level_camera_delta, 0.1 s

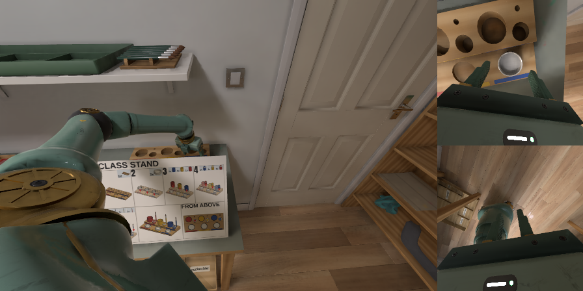R 407 485 -33, 4 100 4, 75 0 -66, 30. L -123 537 594, 9 97 25, 94 0 -33, 82. Base. Head 41 39. Camera 628, 0 63 78, 100 0 0

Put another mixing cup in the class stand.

R500500500 L494489498500518500500 B500500500
